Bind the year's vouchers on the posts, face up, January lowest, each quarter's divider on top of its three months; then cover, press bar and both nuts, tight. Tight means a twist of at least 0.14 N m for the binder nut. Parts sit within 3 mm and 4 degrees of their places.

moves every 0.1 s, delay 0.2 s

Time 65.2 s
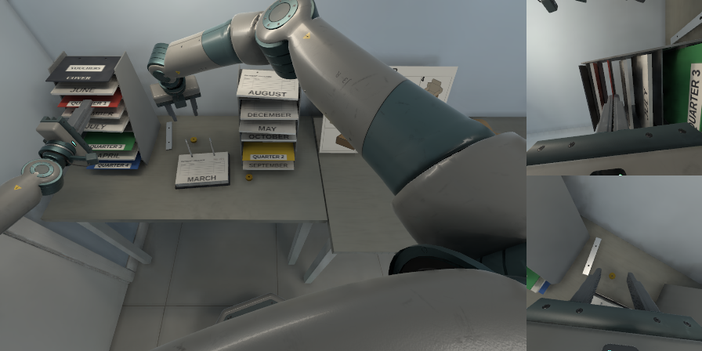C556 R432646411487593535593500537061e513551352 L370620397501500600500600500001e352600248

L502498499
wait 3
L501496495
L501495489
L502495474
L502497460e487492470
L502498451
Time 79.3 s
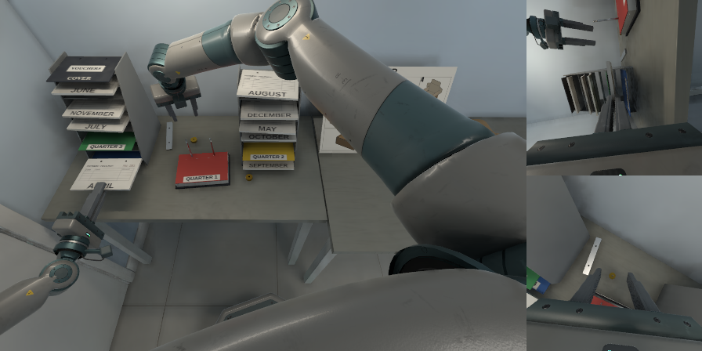C556 R432646411487593535593499537061e513552352 L381656347498508600500600492006e350606215

L557486503504498501500
L557487503504498500500
L557488504503497500500e528531520
L558489505503498500500
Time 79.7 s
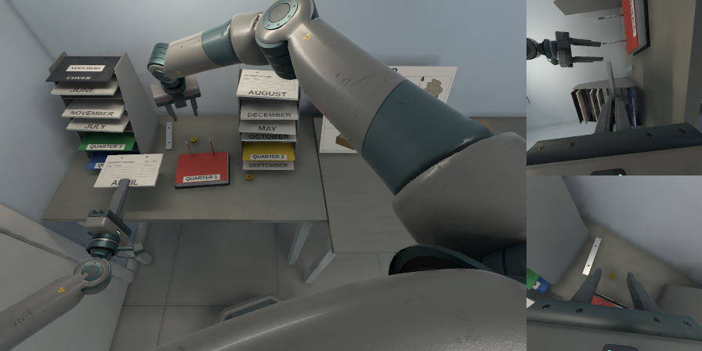C556 R432646411487593535593500537061e513551352 L403651348495504600500600496006e358618220

L555490508503498500500
L551492512e532529526
L545494515
L541496518
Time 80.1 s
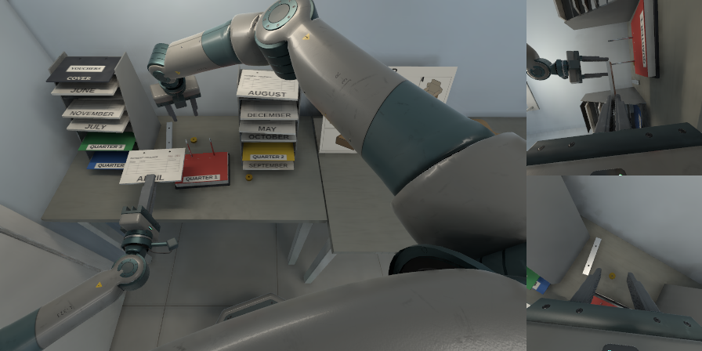C556 R432646411487593535593500537061e513552352 L420648349492501600500600499006e367626225

L538498521
L537498523e530515530
L536498523
L534499522
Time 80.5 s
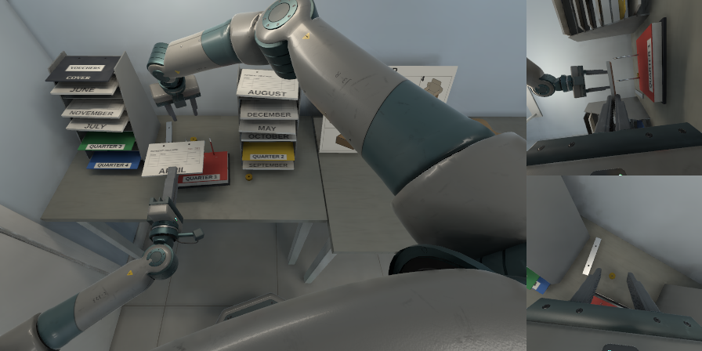C556 R432646411487593535593499537061e512551352 L435647355492500600500600500006e377634234

L525499516
L516498510
hold
hold
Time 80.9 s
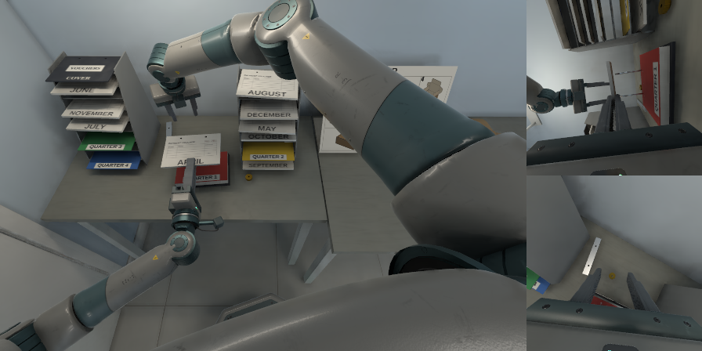C556 R432646411487593535593500537061e512551352 L447647363492500600500600500006e388639243

hold
L502499500
L503500500500499500500
L504500501
hold
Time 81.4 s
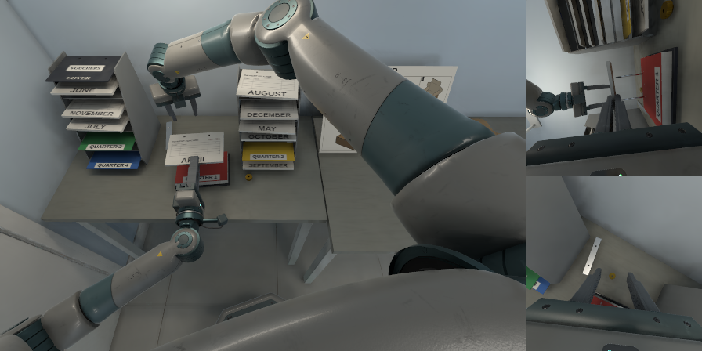C556 R432646411487593535593500537061e512551352 L448647364492500600500600500006e388639244

L503501500
L502502500
L502504500e502499504
L501504500501499501500
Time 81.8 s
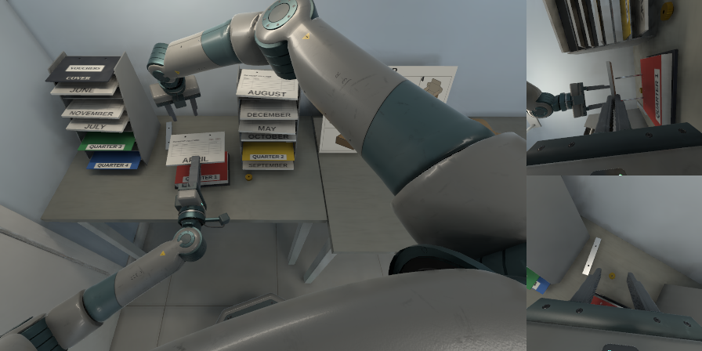C556 R432646411487593535593500537061e512551352 L449647365491500600500600500006e389640244

L501505499
L501506499500500500500
L501507499
L501508499
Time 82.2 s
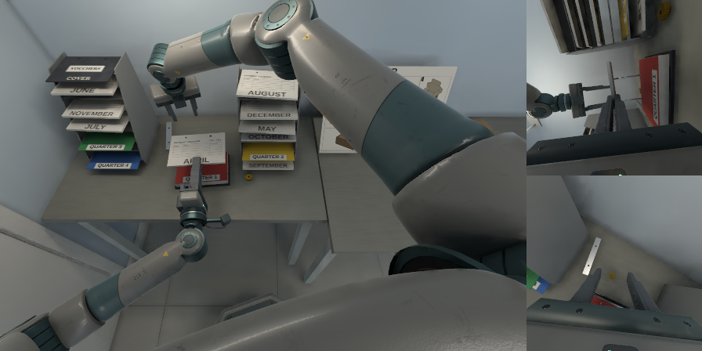C556 R432646411487593535593500537061e512552352 L449649365490499600500600501006e390640244

hold
L501506499
hold
hold
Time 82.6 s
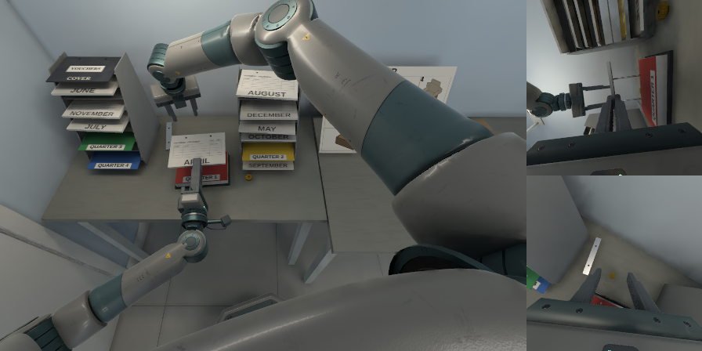C556 R432646411487593535593500537061e512552352 L449650365490497599500600503006e391641244

hold
L501501499
L501497499
L501494499
L500493499
L500492498
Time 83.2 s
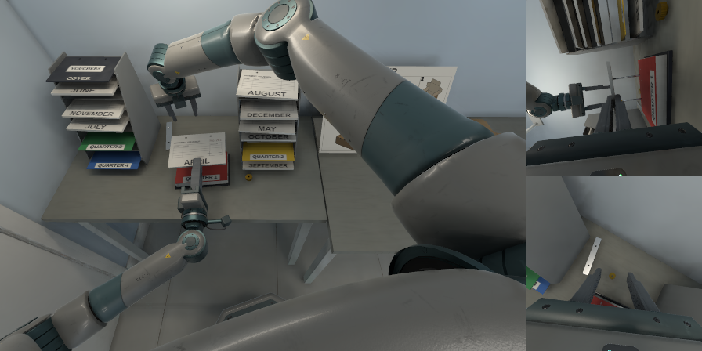C556 R432646411487593535593500537061e512552352 L449650365490498600500600502006e390640244

L499493498
L498493498
L498495498
L499496498
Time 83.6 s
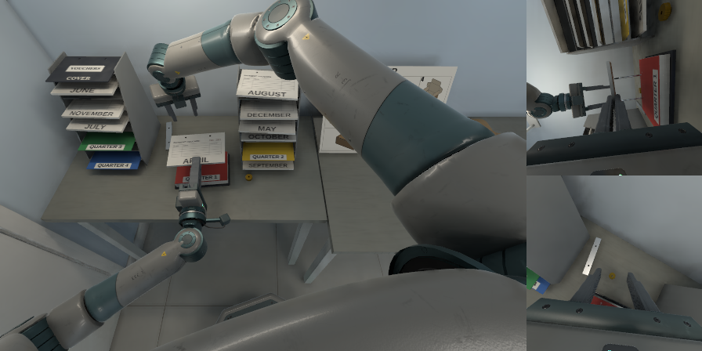C556 R432646411487593535593500537061e512551352 L448648365491501600500600499006e389639244

hold
hold
hold
hold
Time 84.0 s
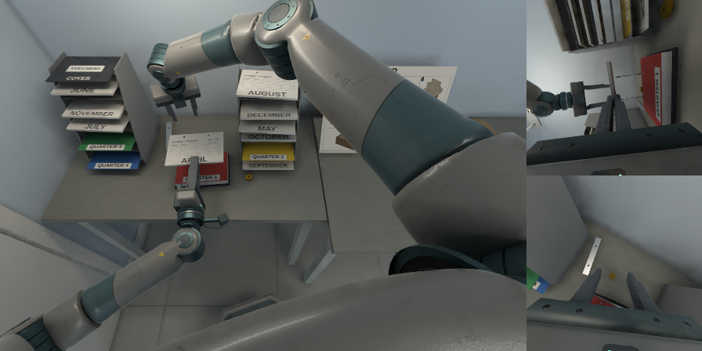C556 R432646411487593535593500537061e512552352 L448647364491500600500600500006e389639244

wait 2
L501501499
L501503499501501500500
L501505499
L501505499
L501505499
L501505499
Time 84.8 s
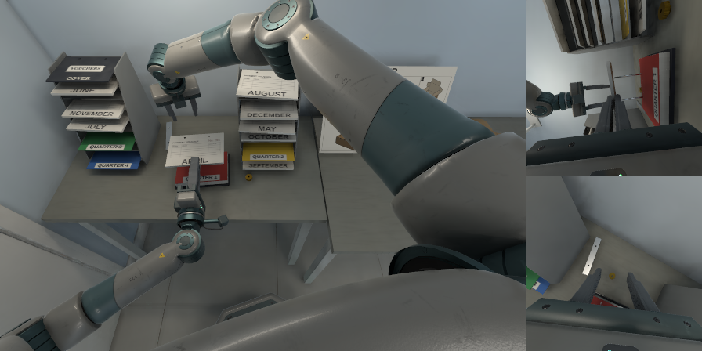C556 R432646411487593535593500537061e512552352 L448649364492500600500600500006e389639243

L501506499
L500505499
L500503499
hold
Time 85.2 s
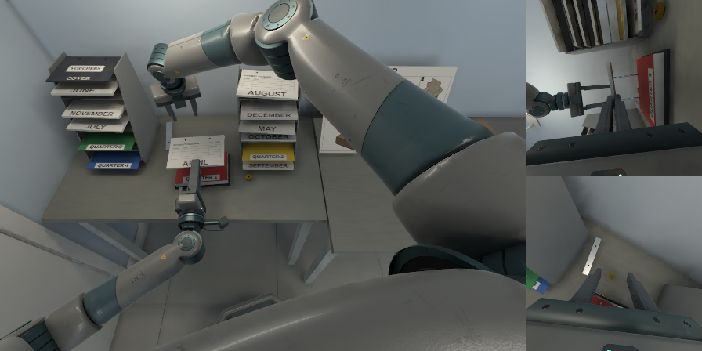C556 R432646411487593535593500537061e512552352 L448651364491500600500600500006e389640243

L501500500
hold
hold
L501504499500500501509e499499504
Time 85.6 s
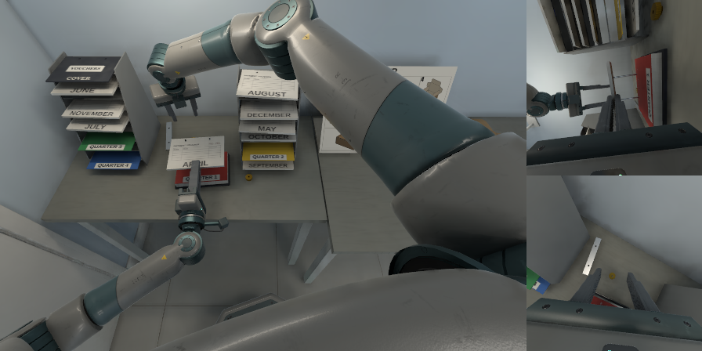C556 R432646411487593535593500537061e512552352 L448652364491500600500600500006e389640242

L501510499500500501515
L500514499500500500504
L501515499499500500490
L501515499496500500500
